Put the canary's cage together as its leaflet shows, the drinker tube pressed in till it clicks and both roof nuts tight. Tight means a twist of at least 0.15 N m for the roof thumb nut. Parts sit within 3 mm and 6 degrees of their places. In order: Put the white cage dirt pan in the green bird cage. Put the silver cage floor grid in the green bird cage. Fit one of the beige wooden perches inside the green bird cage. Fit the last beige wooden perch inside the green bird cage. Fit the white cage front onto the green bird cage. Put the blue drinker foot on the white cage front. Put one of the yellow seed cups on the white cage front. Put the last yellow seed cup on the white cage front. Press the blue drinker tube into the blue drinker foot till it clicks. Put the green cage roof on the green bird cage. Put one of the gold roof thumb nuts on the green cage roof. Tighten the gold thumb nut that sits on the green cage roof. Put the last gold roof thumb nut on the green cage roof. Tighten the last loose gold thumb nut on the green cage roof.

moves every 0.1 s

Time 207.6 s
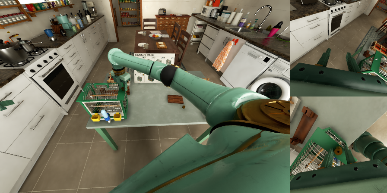C547 R461611372500600500590500456034e525560339 L347582316456557569584500553049e367545206 E467547

R501500500500443500500
R500500500500443500500
R500500500500442500500
R500500499500442500500
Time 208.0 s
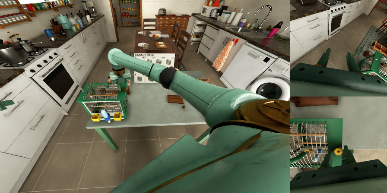C547 R461611372500600500593500536034e524562338 L347582316456557569584500553049e367545206 E467547

R501500499500443500500
R500500499500443500500
R500499500500444500500
R500500500500455500500
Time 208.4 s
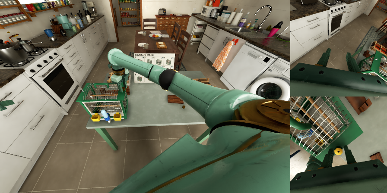C547 R461611372500600500539500592034e524564337 L347582316456557569584500553049e367545206 E467547

R500500500500468500500
R500500499500483500500
hold
hold
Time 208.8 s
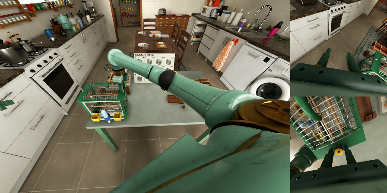C547 R461611372500600500518500598034e523565337 L347582316456557569584500553049e367545206 E467547

R501499500500500500481
hold
hold
hold
R500499499500503501500
